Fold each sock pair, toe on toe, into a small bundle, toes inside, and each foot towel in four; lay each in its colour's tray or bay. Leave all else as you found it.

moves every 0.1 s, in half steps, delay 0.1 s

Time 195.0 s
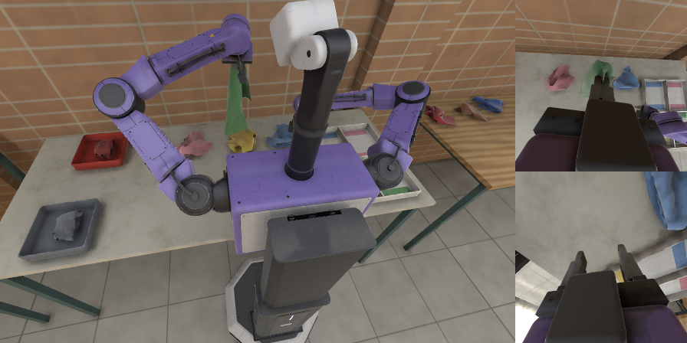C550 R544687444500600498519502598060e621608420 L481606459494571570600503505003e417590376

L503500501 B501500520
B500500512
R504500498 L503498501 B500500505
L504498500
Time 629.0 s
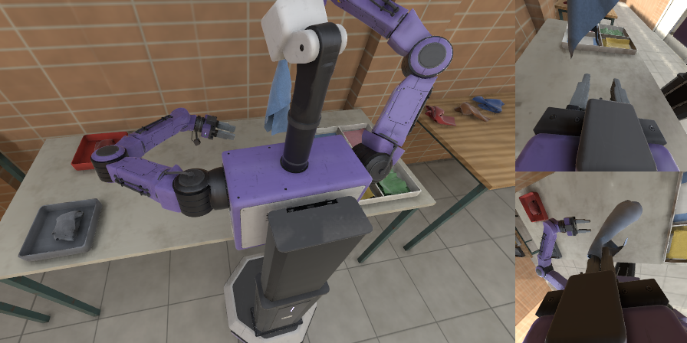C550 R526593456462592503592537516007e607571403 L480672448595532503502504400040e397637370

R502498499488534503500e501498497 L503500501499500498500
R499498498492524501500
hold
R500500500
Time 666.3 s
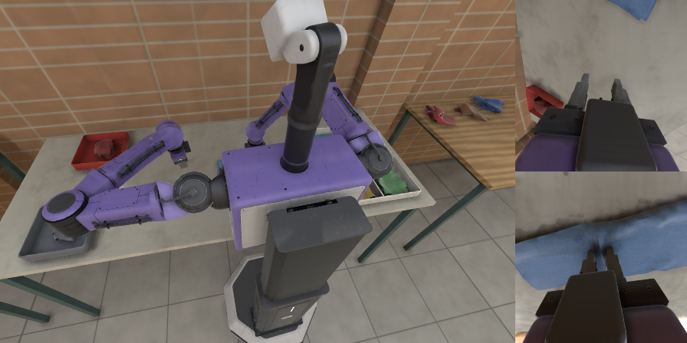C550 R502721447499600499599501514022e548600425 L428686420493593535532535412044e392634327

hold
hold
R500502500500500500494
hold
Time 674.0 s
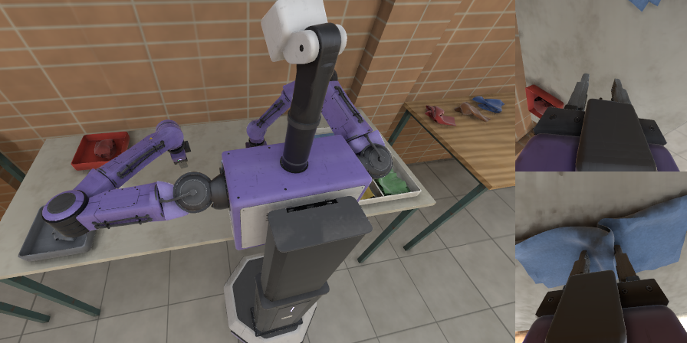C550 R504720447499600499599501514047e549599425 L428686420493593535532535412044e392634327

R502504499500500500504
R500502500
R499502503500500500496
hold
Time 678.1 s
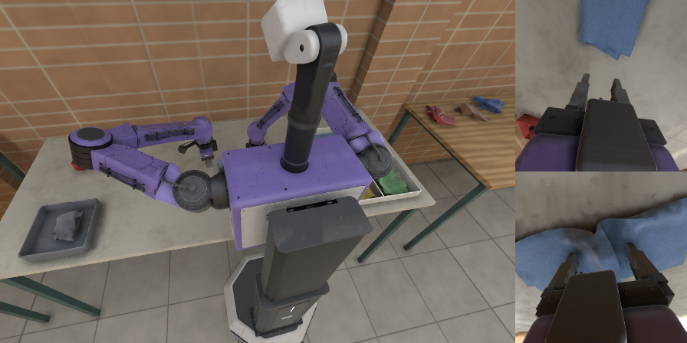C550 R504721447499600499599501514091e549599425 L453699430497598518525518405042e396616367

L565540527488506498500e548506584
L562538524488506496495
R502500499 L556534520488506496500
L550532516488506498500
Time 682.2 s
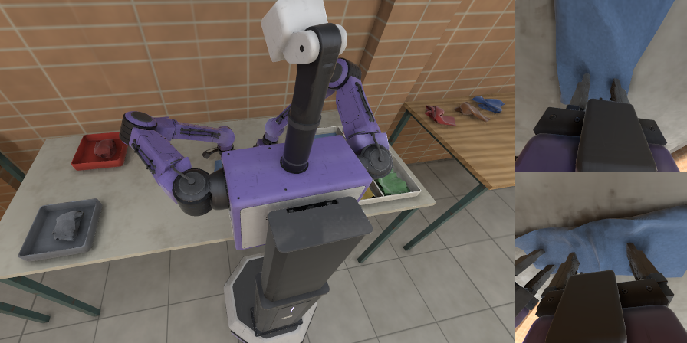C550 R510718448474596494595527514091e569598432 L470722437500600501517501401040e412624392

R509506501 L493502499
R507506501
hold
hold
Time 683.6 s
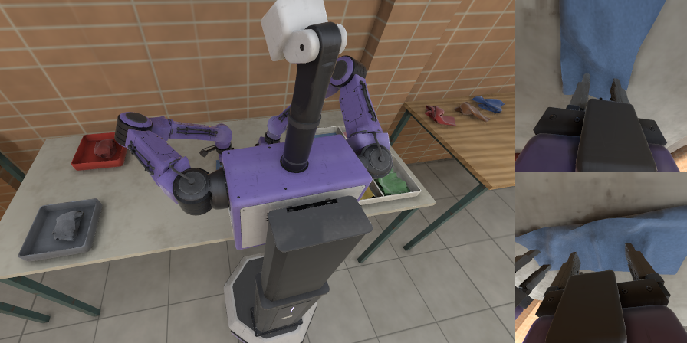C550 R511715448473596494595527514085e572596432 L468719437500600501517501401040e410623390

R494490500501500491495 L487470495507496501500
R489490500502500488500 L481466491512494502500
R488490498504500488494 L475464486512494502504
R488490496504500488500 L463460483513494501500e463488446
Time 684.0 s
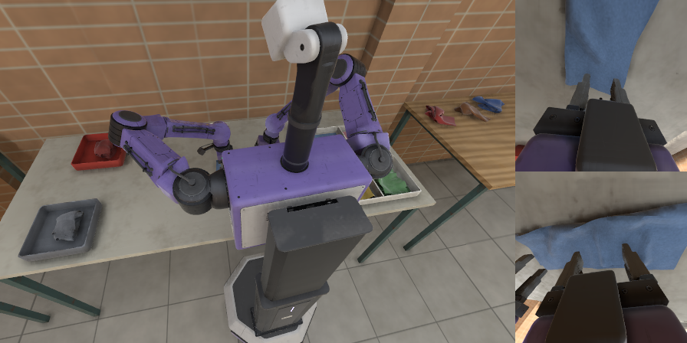C550 R510713448477597494596523514074e570594430 L466713436499600505519505402040e408619387

R486490497504500488495 L457456481512494502497
R483492496502500488500 L452454477512494502500
R481494497502500488494 L450456473512494502500
R484494498502500488500 L446454473512494502500
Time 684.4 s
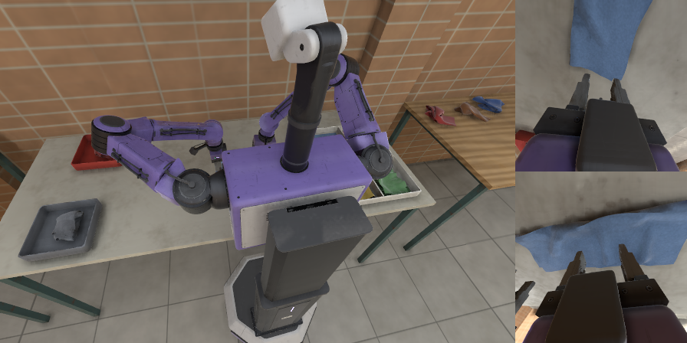C550 R507711448485599496598515514057e562592427 L458705432498599514522514404041e399616373

R484494498504500488495 L439450473512494502500
R486492497504500488500 L437452474512494502500
R487494499502500488494 L439456473512494502500
R491496499502500488500 L442462474512492502505
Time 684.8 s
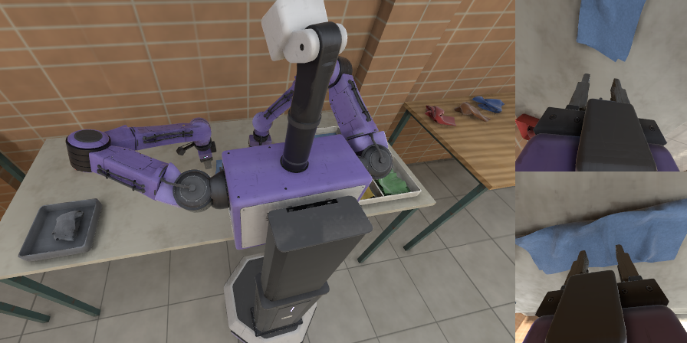C550 R505710447492600497599509514052e557591425 L449697428497598520525521406041e394617360

R494498500502500488500 L444464475512492504500
R497498499 L448466478512492504500
L452468479512494504500
L459472480512494502500
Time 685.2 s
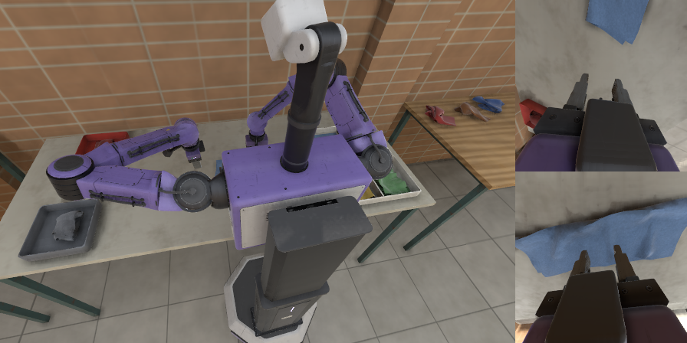C550 R503709447498600498599502515046e553592423 L439691423495596528529528409046e390623343

L467478483512494502500
L478486489
L490494496503498501503
hold
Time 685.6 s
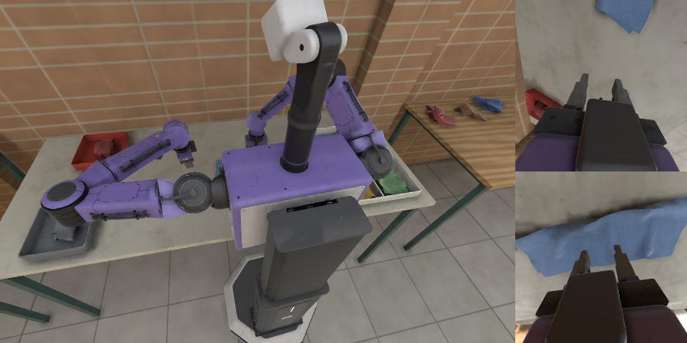C550 R503709447499600499599502515046e553592423 L433686420493594534532535412046e391631331

L500500500500500500495
L500500500
L500500500
hold
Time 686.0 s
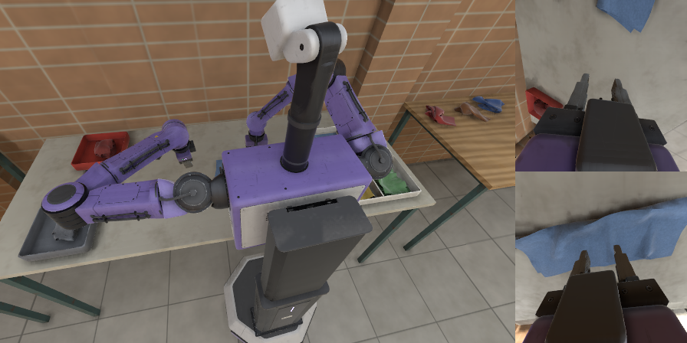C550 R503709447499600499599502514046e553592423 L432686420493594535532535412044e391631330

hold
R500508500
R497518499500502500504
R495530498
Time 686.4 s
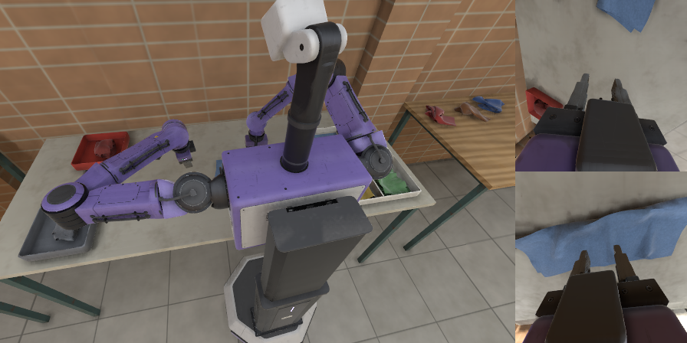C550 R503710447499600499599502514046e552592423 L432686420493594535532535412044e391631330

R492536497
R492538497500502500500
R494538496500504500500
R497532497
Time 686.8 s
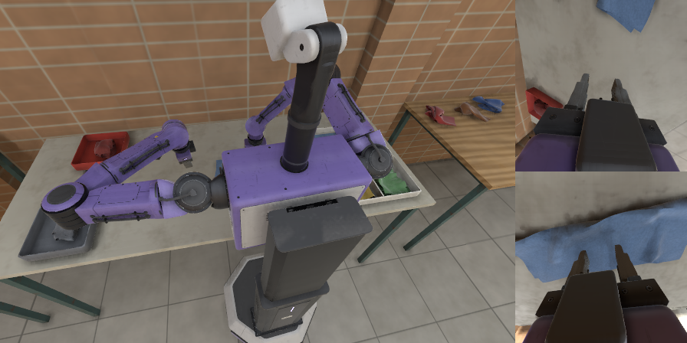C550 R502715447499600498599501513050e550596424 L432686420493594535532535412044e391631330

R497526499500504500503
R499518498
R503514497500500500495
R501510497
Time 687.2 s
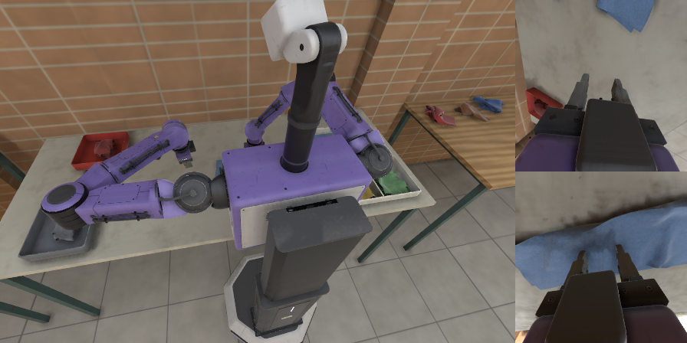C550 R501720446499600498599501511053e547599424 L432686420493594535532535412044e391631330

hold
R500504500
R500504500500500500493
hold
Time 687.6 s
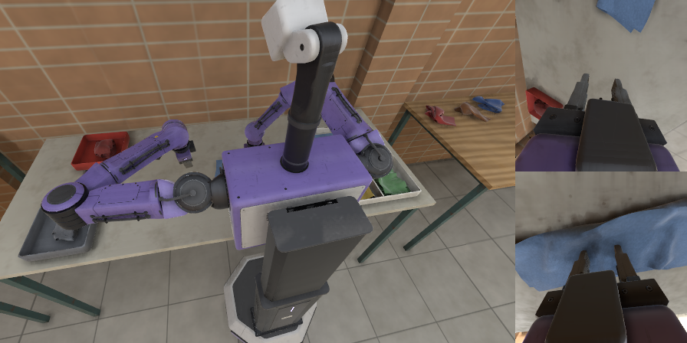C550 R502721446499600498599501511048e547600424 L432686420493594535532535412044e391631330

R500504500500500500496
hold
R502504499500500500494
hold
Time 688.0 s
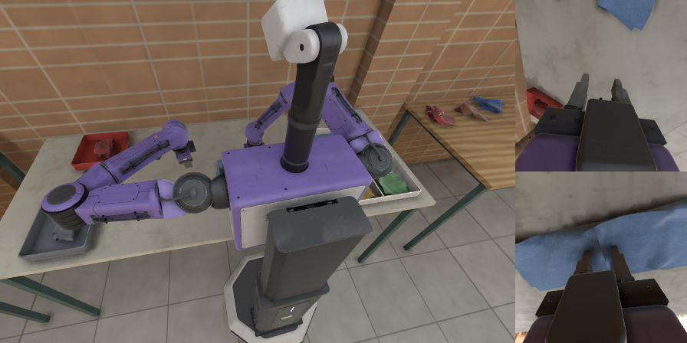C550 R501721446499600499599501511038e547600424 L432686420493594535532535412044e391631330

R502504499500500500495
hold
hold
R500504500500500500495
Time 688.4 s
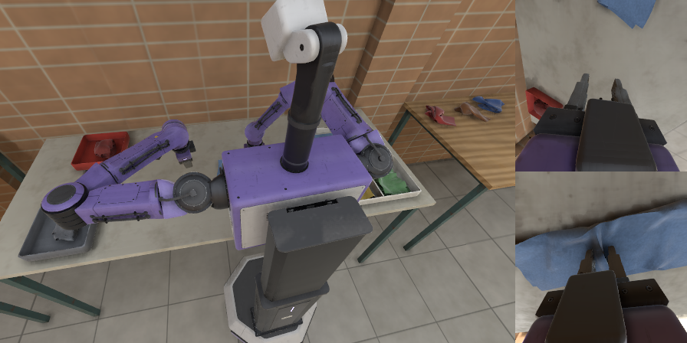C550 R501721446499600499599502511027e547600424 L432686420493594535532535412044e391631330

hold
R500504500499500498494
hold
hold
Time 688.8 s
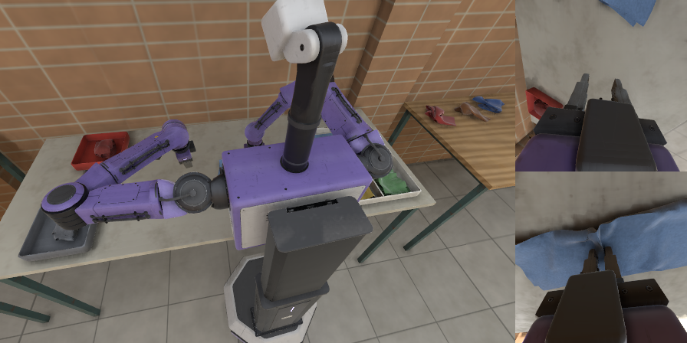C550 R501721446499600499599501511017e546600424 L432686420493594535532535412044e391631330

hold
R503504501500500500495
Re507504506
R503504501500500500496
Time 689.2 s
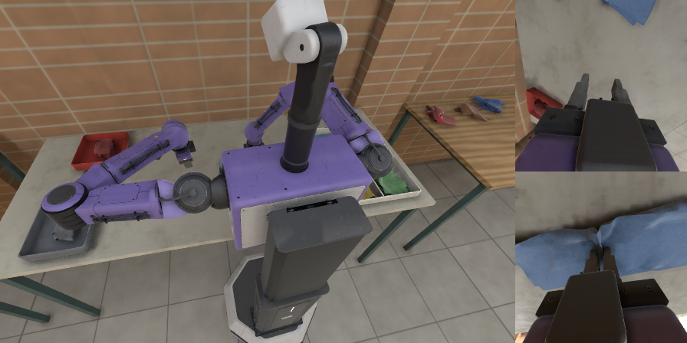C550 R501721446499600499599501511013e546600424 L432686420493594535532535412044e391631330

hold
hold
hold
R502504499500500500495
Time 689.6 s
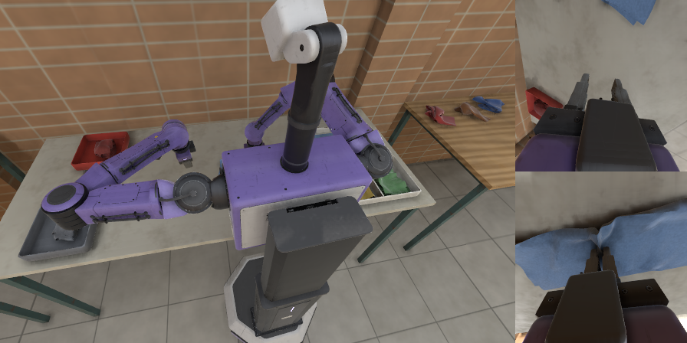C550 R501721446499600499599501511011e547600425 L432686420493594535532535412044e391631330

hold
hold
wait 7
R501492502
R502480504
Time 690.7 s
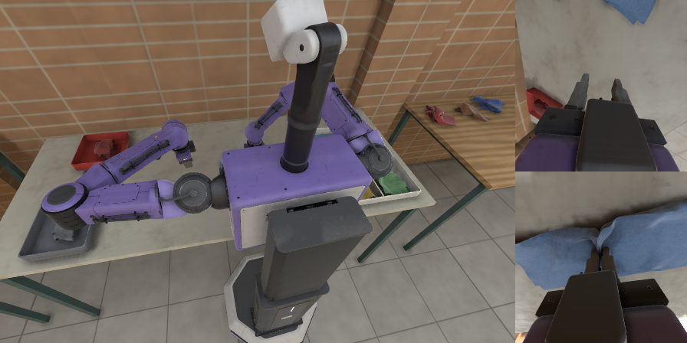C550 R501721446499600499599501511009e547600425 L432686420493594535532535412044e391631330

R499464503
R500454500
R499450498
R500448500
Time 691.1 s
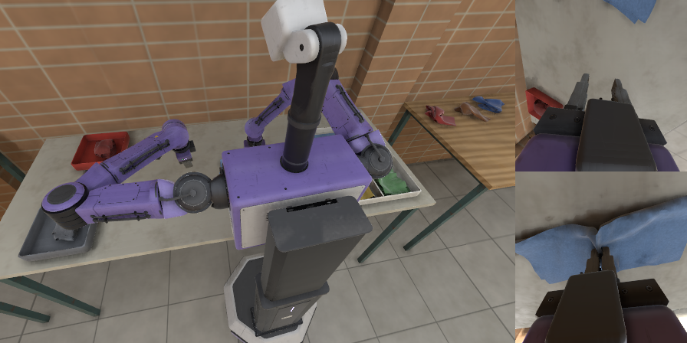C550 R501715446499600499599501511009e549596424 L432686420493594535532535412044e391631330

R502450499
R502452499
R503460501
R500468500
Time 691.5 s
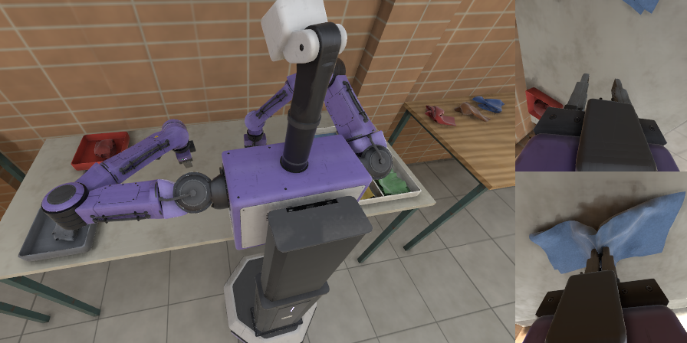C550 R502706446499600499599501511009e553589421 L432686420493594535532535412044e391631330

R499482498
R500490500
hold
hold
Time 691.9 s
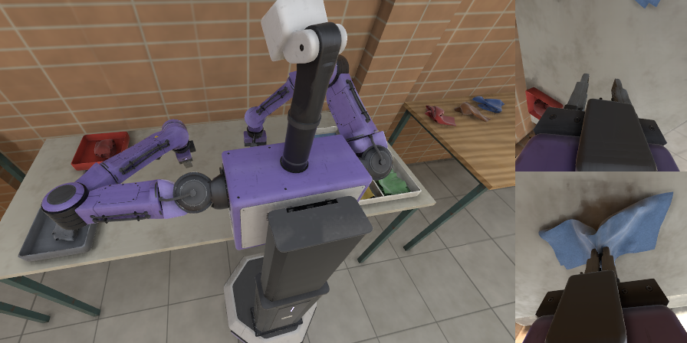C550 R502703446499600499599501511009e554588420 L432686420493594535532535412044e391631330

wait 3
R499482498
R499462498
R499444498
R502436499e530472490
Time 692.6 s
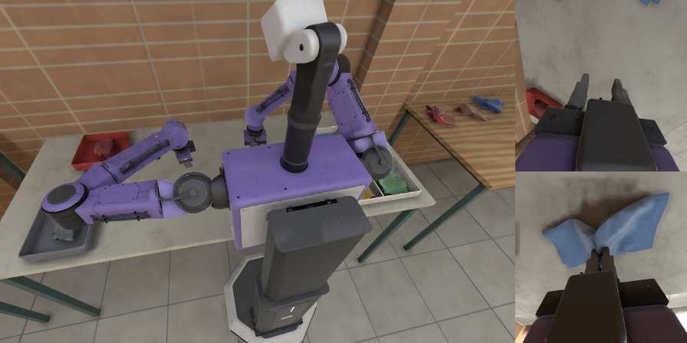C550 R502699446499600499599501511009e555585419 L432686420493594535532535412044e391631330

R501430502
R498424505
R497418503
R498416501
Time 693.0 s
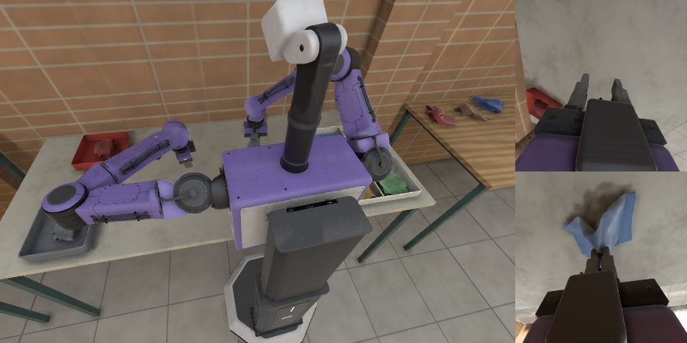C550 R501689446499600499599502511009e560581417 L432686420493594535532535412044e391632330

R499418498
R502422499
R502428499
R502432499
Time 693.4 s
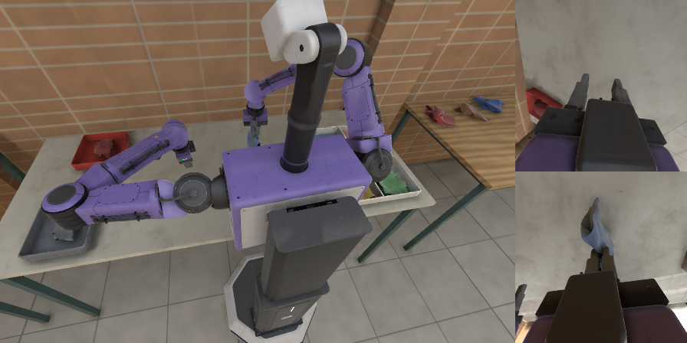C550 R501674446499600499599501511009e564575413 L432686420493594535532535412044e391632330

R502442499e520486490
R502452499
R502470499
hold
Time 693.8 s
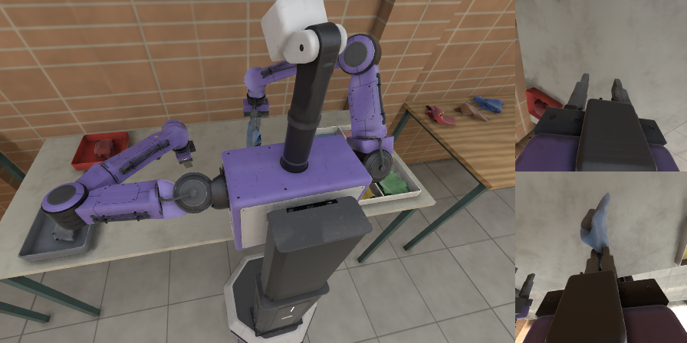C550 R502663446499600499599501511009e568572410 L432686420493594535532535412044e391631330

R500498500
hold
hold
hold
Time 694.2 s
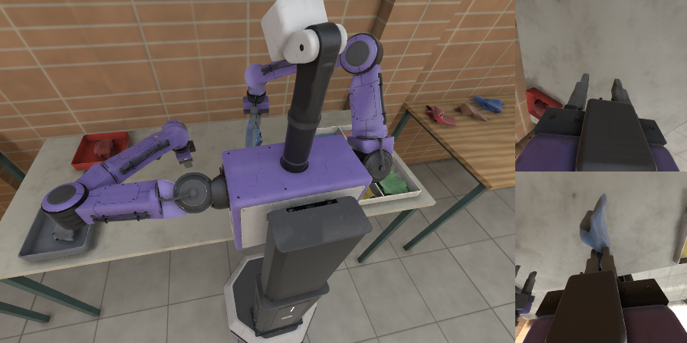C550 R502662446499600499599501511009e568572410 L432686420493594535532535412044e391631330

hold
hold
hold
hold
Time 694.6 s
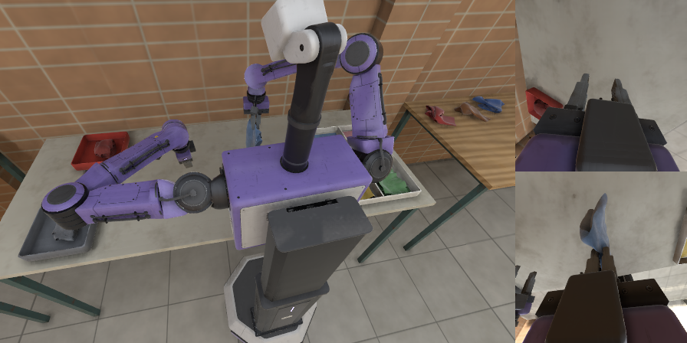C550 R502662446499600499599501511009e568572410 L432686420493594535532535412044e391631330

hold
hold
hold
hold
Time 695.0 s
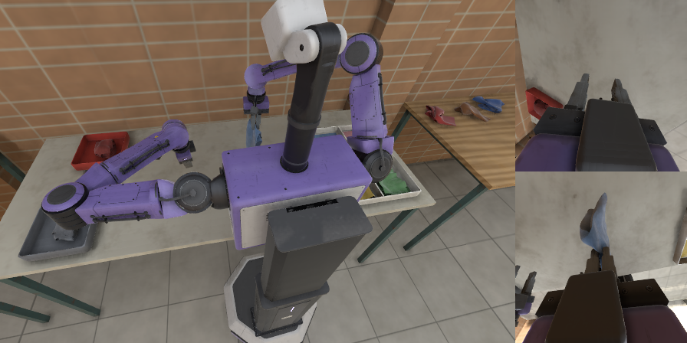C550 R502662446499600499599501511009e568572410 L432686420493594535532535412044e391631330

hold
hold
hold
hold
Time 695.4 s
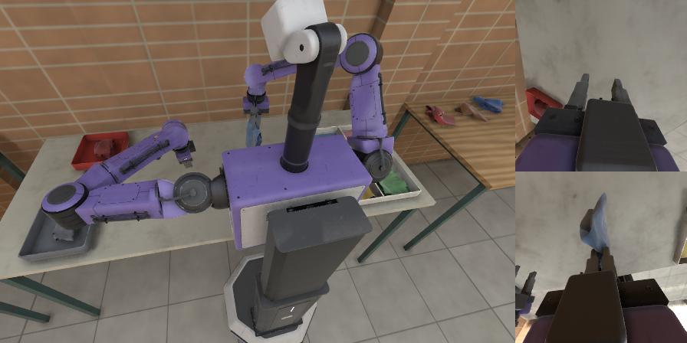C550 R502662446499600499599501511009e568572410 L432686420493594535532535412044e391631330

hold
hold
hold
hold
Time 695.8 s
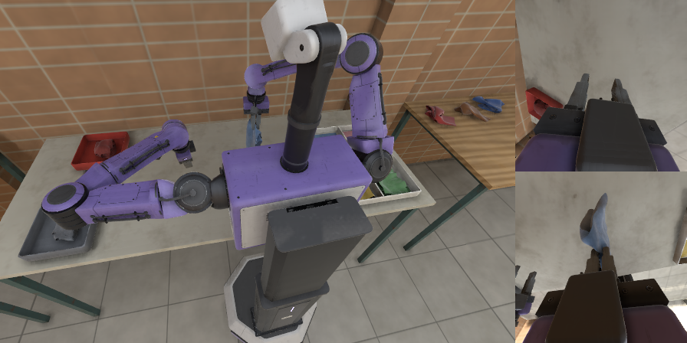C550 R502662446499600499599501511009e568572410 L432686420493594535532535412044e391631330

R503500501500502500500
R515498509503510501500
R528494521505518502500
R543492530508524503500
R551488535508528503500
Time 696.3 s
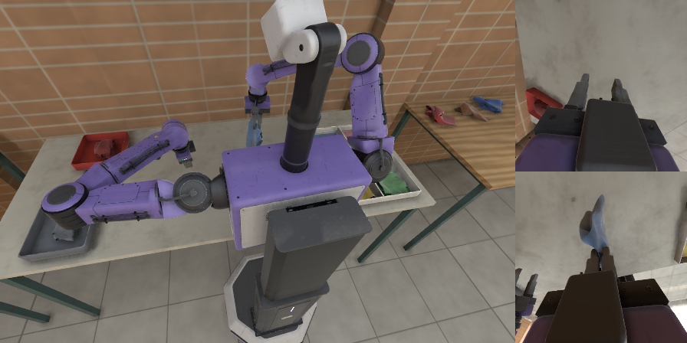C550 R504662448498600500600502507009e570571409 L432686420493594535532535412044e391631330

R555490538508528503500
R555490544508528503500
R557494548510528503500
R558494552510528503500
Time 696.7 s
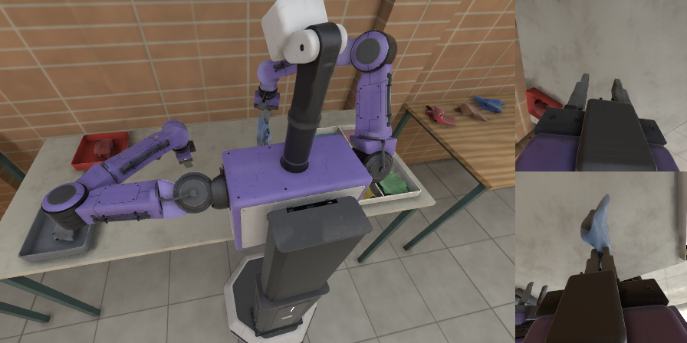C550 R514660455496600506599504488009e576568406 L432686420493594535532535412044e391631330

R562494550510528503500e530494494
R565494549509528505500
R570494554509532507500
R571496557509534507500
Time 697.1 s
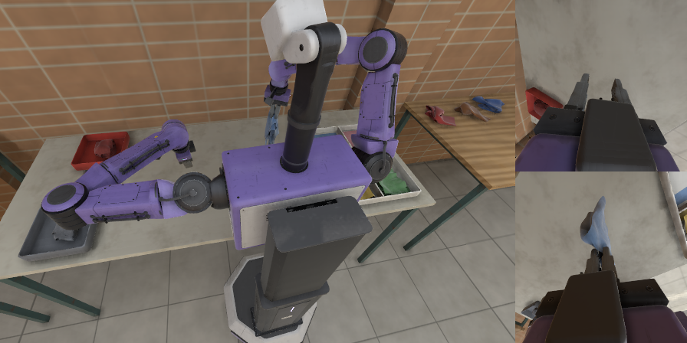C550 R523659463496599511596507473009e580567405 L432686420493594535532535412044e391631330

R574500565510536509500
R578502568508536510500
R585504571509536511500
R593504574509538511500e539510510
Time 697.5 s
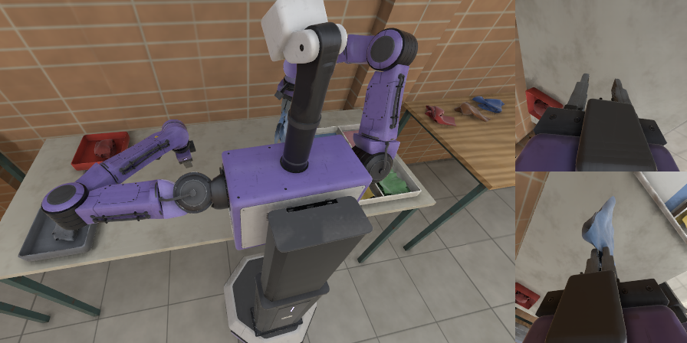C550 R536659474493598518588514454009e585567405 L432686420493594535532535412044e391631330

R595502573511538511500e539512512
R592500572511538511500
R592498570511536511500
R591496569511536511500
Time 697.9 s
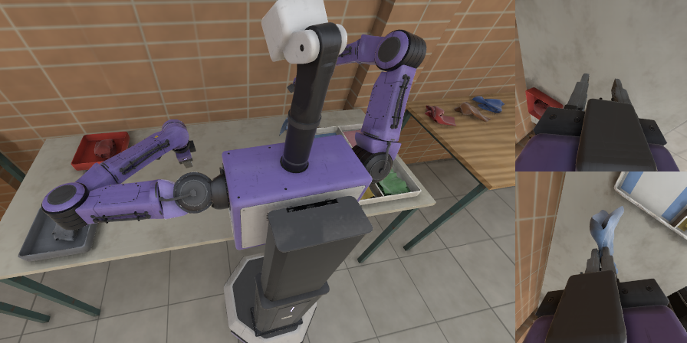C550 R552659487491596525574523437008e592569407 L432686420493594535532535412044e391632330

R584496563508536510500
R575496556508536510500
R566498551508532510500
R558500547506524508500
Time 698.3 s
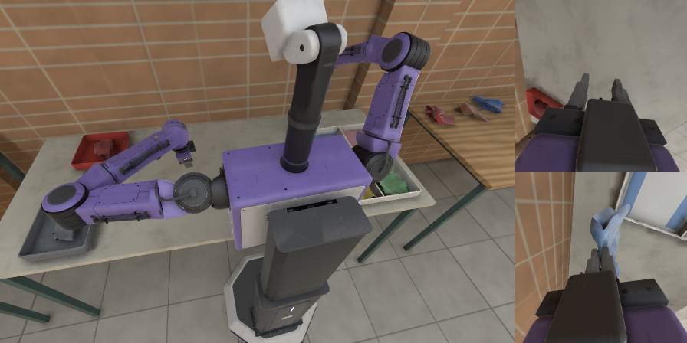C550 R569659499491594532554532422008e596572410 L432686420493594535532535412044e391632330

R554506547505520507500
R552512548505518507500
R549518545505518507500e523528525
R547522541504518509500e526530526
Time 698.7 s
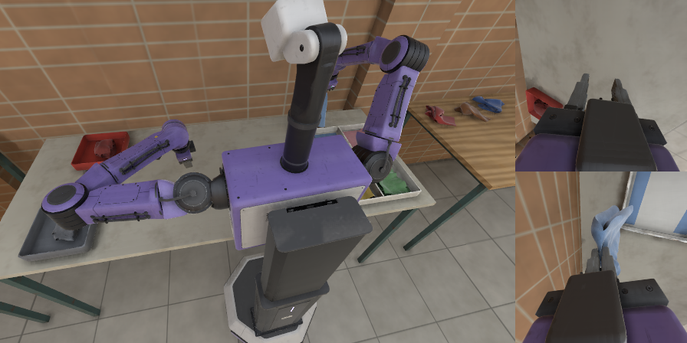C550 R577660506491593536544536418008e598574413 L432686420493594535532535412044e391632330

R546522539504518509500
R544522538503518507500
R539522536505518507500
R533520534505516507500
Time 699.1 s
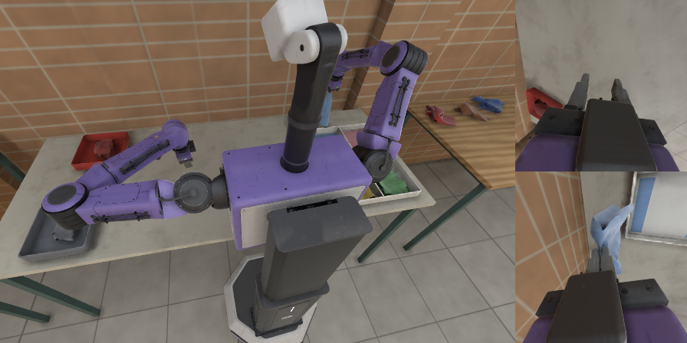C550 R586664514490592539531540414007e602581418 L432686420493594535532535412044e391632330

R529518529506516508500
R526514522503516507500
R516510513502512506500
R509504505
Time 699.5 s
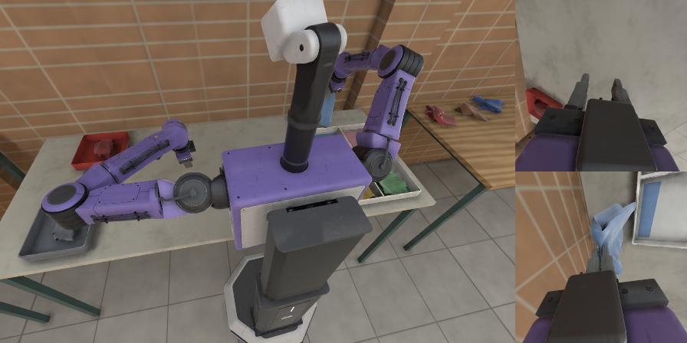C550 R591667519490590542522543412007e603583420 L432686420493594535532535412044e391632330

hold
hold
hold
R500500500
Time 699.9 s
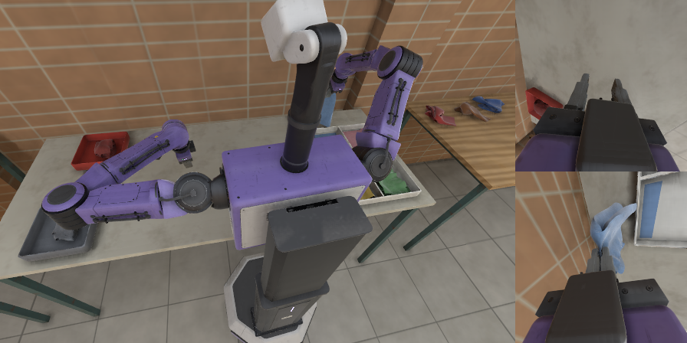C550 R592668519490590542519543412007e604584421 L432686420493594535532535412044e391632330

hold
R497500503
R493502509
R490504517
